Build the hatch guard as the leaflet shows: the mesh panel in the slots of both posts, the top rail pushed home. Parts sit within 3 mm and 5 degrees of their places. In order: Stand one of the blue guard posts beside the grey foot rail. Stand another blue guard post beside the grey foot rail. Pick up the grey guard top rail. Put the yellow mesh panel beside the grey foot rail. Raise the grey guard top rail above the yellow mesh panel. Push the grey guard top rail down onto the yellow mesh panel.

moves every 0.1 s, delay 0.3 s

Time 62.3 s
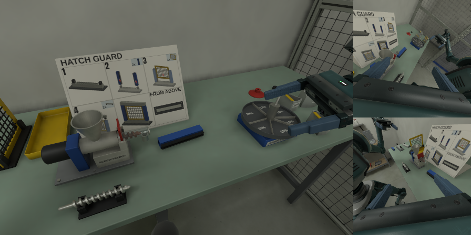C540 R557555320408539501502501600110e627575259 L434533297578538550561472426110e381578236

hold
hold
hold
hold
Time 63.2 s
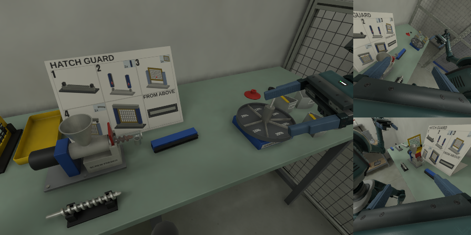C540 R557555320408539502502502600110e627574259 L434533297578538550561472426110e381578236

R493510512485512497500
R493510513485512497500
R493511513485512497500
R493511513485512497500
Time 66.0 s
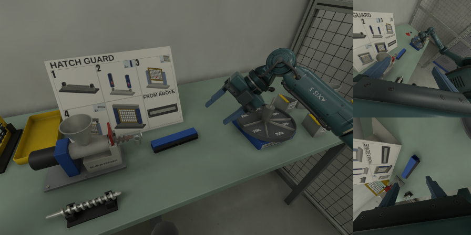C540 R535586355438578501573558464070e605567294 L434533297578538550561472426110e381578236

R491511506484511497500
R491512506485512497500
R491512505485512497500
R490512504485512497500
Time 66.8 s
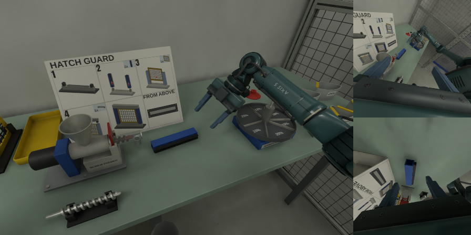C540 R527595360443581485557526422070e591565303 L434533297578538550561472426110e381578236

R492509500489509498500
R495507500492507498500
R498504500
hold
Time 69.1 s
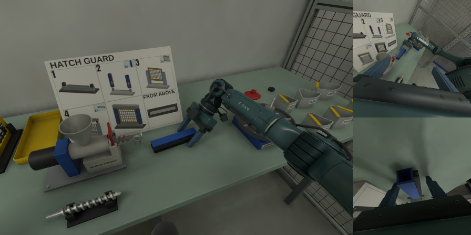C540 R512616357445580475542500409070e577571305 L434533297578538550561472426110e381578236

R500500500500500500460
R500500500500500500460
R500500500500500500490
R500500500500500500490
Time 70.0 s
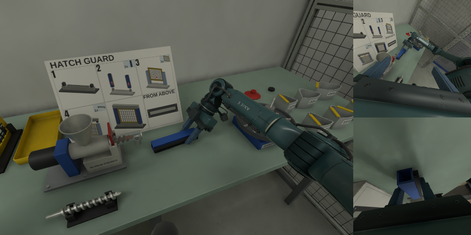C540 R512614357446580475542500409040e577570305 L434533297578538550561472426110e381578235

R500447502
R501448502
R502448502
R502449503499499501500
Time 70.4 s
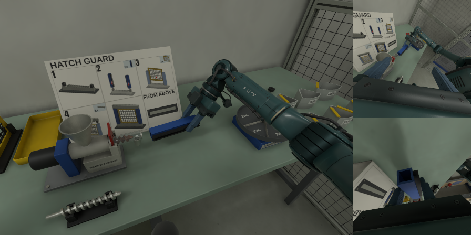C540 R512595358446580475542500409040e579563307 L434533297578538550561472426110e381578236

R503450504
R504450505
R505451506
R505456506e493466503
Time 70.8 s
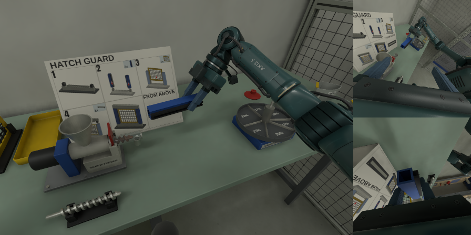C540 R513574359446580474543500410040e577551311 L434533297578538550561472426110e381578236

R505465506
R505478505
R502490503
hold
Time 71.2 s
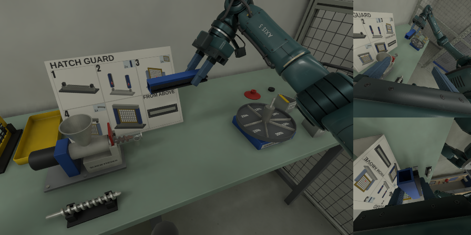C540 R515555361446580474543500410040e573537312 L434533297578538550561472426110e381578236

hold
hold
R500500500500500501500 B500501500
B499502501
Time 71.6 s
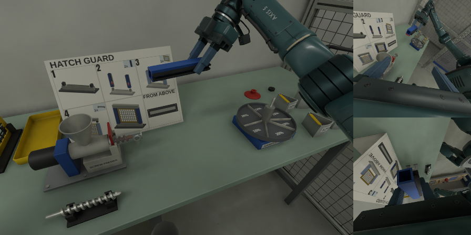C540 R516551363446580474543500410040e572535312 L434533297578538550561472426110e380578236

B499504503
B499507505
B498510506
B497513507
B497514508
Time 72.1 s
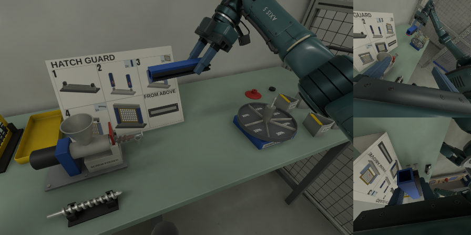C540 R516551363445580474543500410040e571535313 L434533297578538550561472426110e380578235

B497516510
R500499500 B496519511
B495521513
B495523514
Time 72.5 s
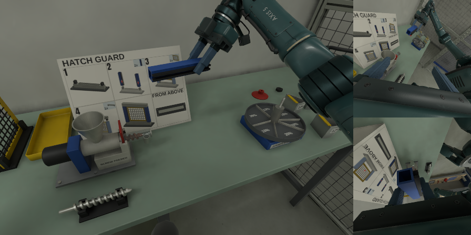C540 R516551363446580474543500410040e571535313 L434533297578538550561472426110e379578235

B495525515
B494527516
B493529517
B493530518
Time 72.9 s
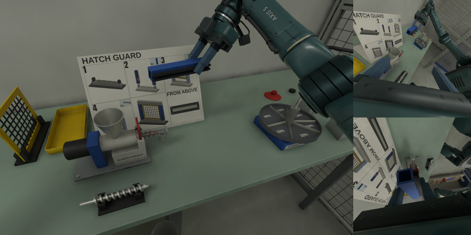C540 R516551363446580474543500410040e570535313 L434533297578538550561472426110e379578235

B493533520
B493533520
B492535521
B492537522
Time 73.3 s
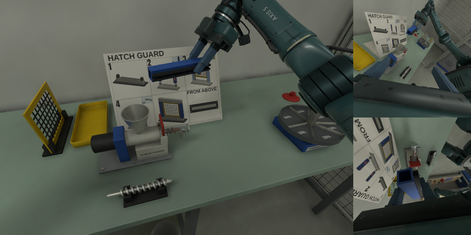C540 R516551363446580474543500410040e570535313 L434533297578538550561472426110e379578234

B491538523
B491539523
B491539524
B491540524
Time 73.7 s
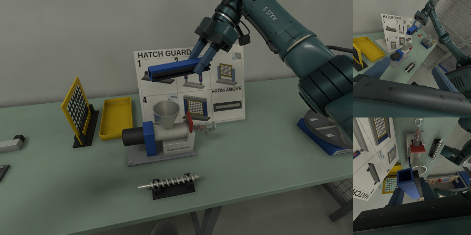C540 R516551363445580474543500410040e569535312 L434533297578538550561472426110e378578234

B491541525
B491541525
B491542525
B490542525
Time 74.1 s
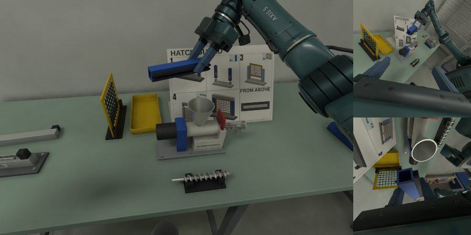C540 R516551363446580474543500410040e569535312 L434533297578538550561472426110e378578234

B490542525
B490542525
B491542525
B491541525
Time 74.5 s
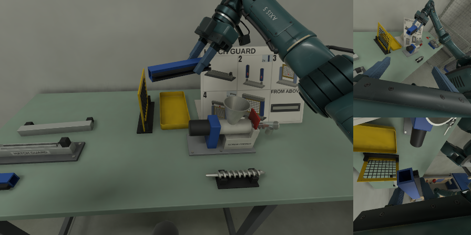C540 R516551363446580474543500410040e569535312 L434533297578538550561472426110e378578234

B491540525
B491540524
B491539523
B491538523
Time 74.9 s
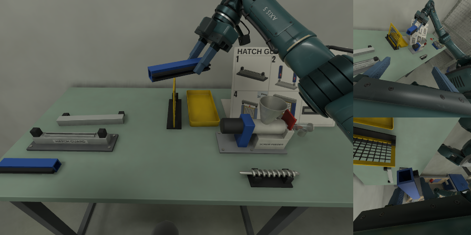C540 R516551363446580474543500410040e572535312 L434533297578538550561472426110e380578235

B492536522
B492535521
B493534520
B493533520
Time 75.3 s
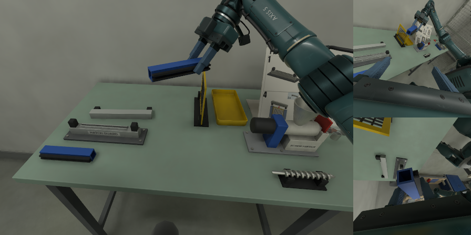C540 R516551363446580474543500410040e570535312 L434533297578538550561472426110e379578234

B493532519
B493529518
B494527517
B495525515
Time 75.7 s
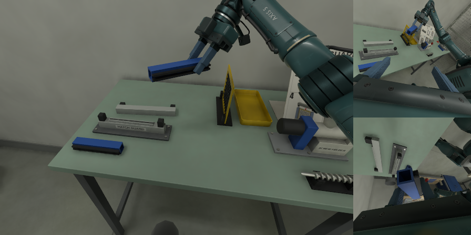C540 R516551363446580474543500410040e570535312 L434533297578538550561472426110e379578234

B495524514
B495522513
B496520512
B496517510
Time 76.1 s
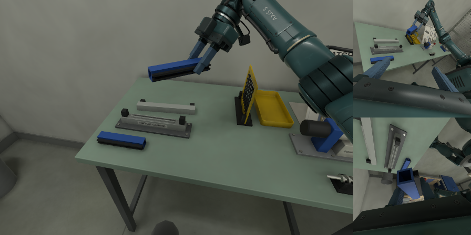C540 R516551363446580474543500410040e571535312 L434533297578538550561472426110e379578235

B497515509
B497512507
B498510506
B498508505
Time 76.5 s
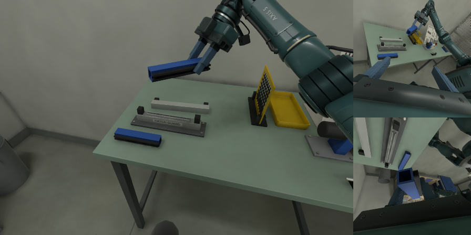C540 R516551363446580474543500410040e571535312 L434533297578538550561472426110e380578235

B499506504
hold
hold
hold
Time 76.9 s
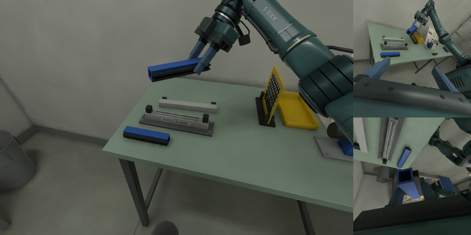C540 R516551363446580474543500410040e572535312 L434533297578538550561472426110e380578235

hold
hold
R497501502503498497500
R494504505507496494500
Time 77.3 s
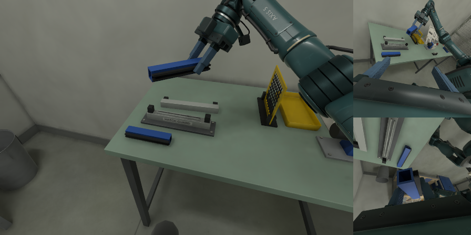C540 R516551363445580474543500410040e572535312 L434533297578538550561472426110e380578236

R489505507511494491500
R486505508513493490500
R485504510514493489500
R485504511514493489500
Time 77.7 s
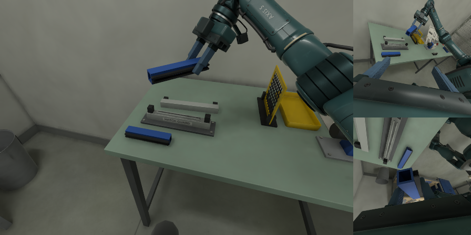C540 R514552364451584478546503411040e569533313 L434533297578538550561472426110e380578236

R484504511514492489500
R484503511514492489500
R483502512514492489500
R483502512514493489500
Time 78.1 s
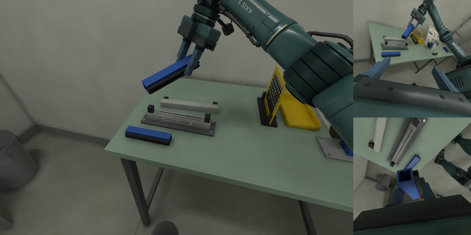C540 R508554368468594491557512419040e560528312 L434533297578538550561472426110e380578236

R483502512514493489500
R483502512514492489500
R483502512514492489500
R483503512514492489500
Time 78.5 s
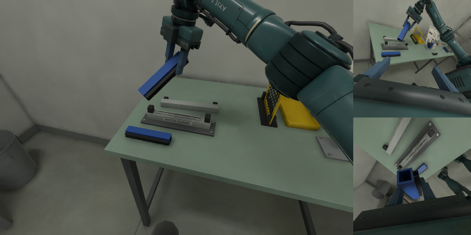C540 R501556373485598508568517429040e551525311 L434533297578538550561472426110e380578236

R484503512514493489500
R484503511514492489500
R484504511514492489500
R485505511514493489500
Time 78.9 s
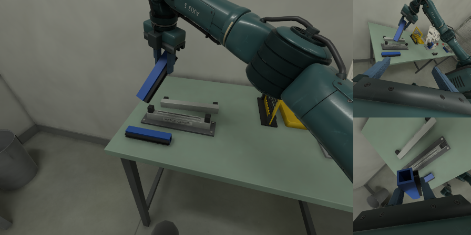C540 R494557379499596527579518441040e542524309 L434533297578538550561472426110e380578236

R486506510514493489500
R487507510514492488500
R488509509514492488500
R490511508514492489500
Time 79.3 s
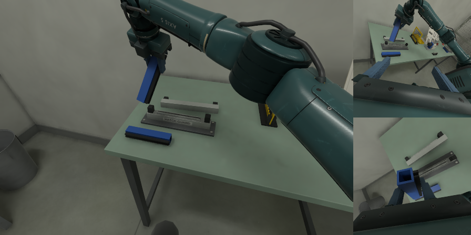C540 R488559384510588547587515453040e536525308 L434533297578538550561472426110e380578236

R491512507513493489500
R493512507513493490500
R494511504511494492500
R497509503508496494500
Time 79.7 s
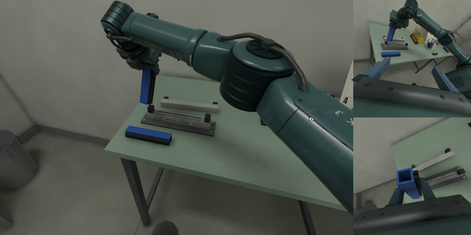C540 R483563387518574565594507466040e533529307 L434533297578538550561472426110e380578236

R499504501504498496500
R499501500
hold
hold
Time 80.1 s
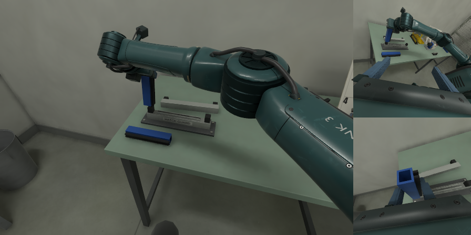C540 R481568389520562576597500474040e533532308 L434533297578538550561472426110e380578236

R501501500501500499500
R501503501502500498500
R501505501
R500506501
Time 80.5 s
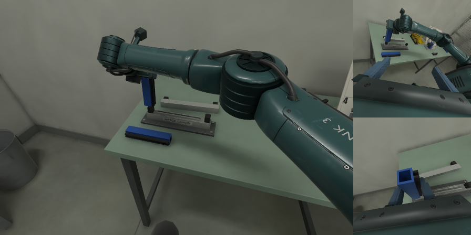C540 R481568389521561576597500474040e533532308 L434533297578538550561472426110e380578236

R500507502
R500508502
R500508501
R500507500
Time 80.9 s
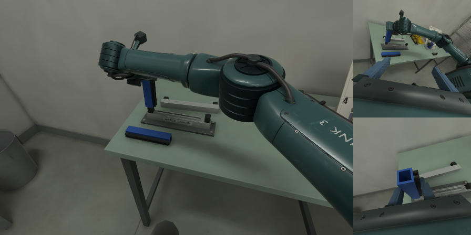C540 R481571390522560577597499474040e533533307 L434533297578538550561472426110e380578236

hold
R500501499
hold
hold
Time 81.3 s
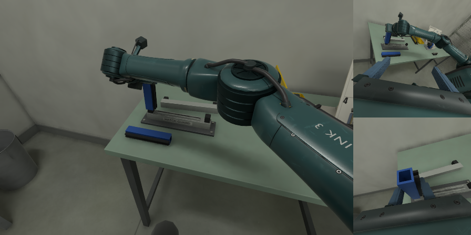C540 R481574390522560577597499474040e533535307 L434533297578538550561472426110e380578236

R500505500
R500510500
R500512500
R500509500
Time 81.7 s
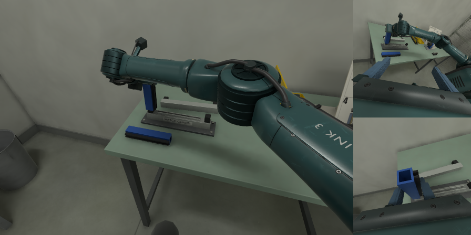C540 R481575390522560577597499474040e533535308 L434533297578538550561472426110e380578236

R500505499
hold
hold
hold
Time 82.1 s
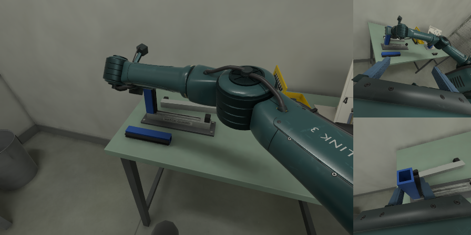C540 R481578390522560577597499474040e533537308 L434533297578538550561472426110e380578236

R500502500499500500530 L500500500500500500460
hold
hold
hold
hold
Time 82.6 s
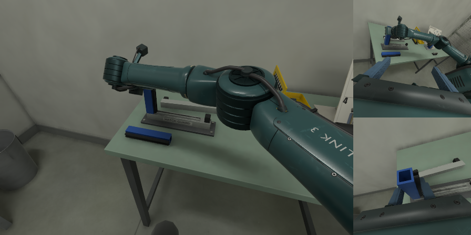C540 R481579390522560577597499474048e533537308 L434533297578538550561472426100e380578236

hold
hold
hold
R499496495 L502502507499499500500
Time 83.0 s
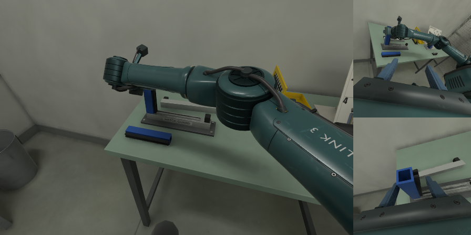C540 R481579390522560577597499474070e532537308 L434533297578538550561472426070e380578236

R496490487 L507505520497498500500
R494483480 L511509533494496499500
R493478475 L513513542490494499500
R493476475 L511516544489492499500
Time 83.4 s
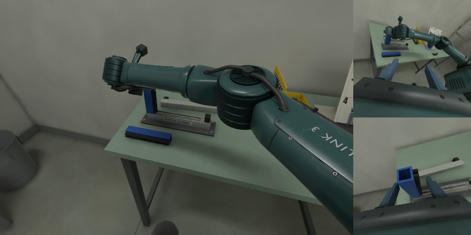C540 R480577388521560577597498474070e534536308 L436534300577539550562471427070e379576236

R495475479 L509518540488491499500
R500471486500500500500 L507517533489492499500
R506466492 L505515527490492499500
R511467498 L504515525490492498500
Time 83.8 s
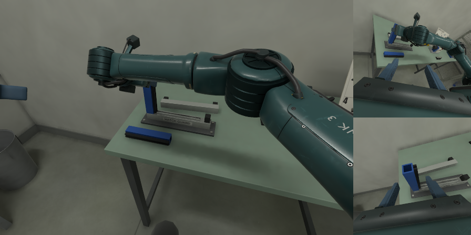C540 R478567378521560577597499474070e536529308 L441540317573546550568459439070e373561238

R513475501 L505517527488491498500
R510486502 L507520529486490498500
L508521529485490498500
R501499500 L507522527484489498500
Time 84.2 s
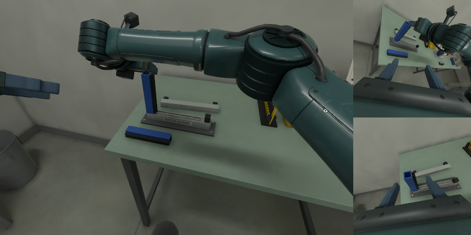C540 R481555376521560577597499474070e541522309 L443547329569553550573449454070e373555245

L506521525484489499500
L506521524484489499500
L507521522484489498500
L506521519484490498500
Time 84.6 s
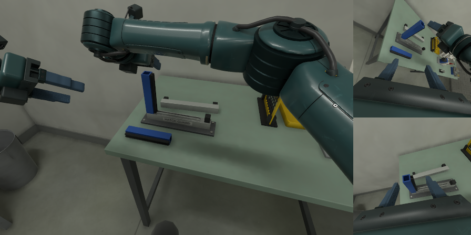C540 R483553376521560577597499474070e542521309 L446556340563562547576439478070e379560259

L506521518484490498500
L506520517484489499500
L506520516484489499500
L505519514484489498500
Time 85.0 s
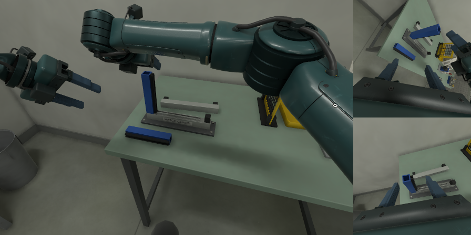C540 R483553376522560577597499474070e542522309 L449564348558571539576435505070e385562270

L505520513484489498500
L505519512484490498500
L506519511484490499500
L506519510484489499500
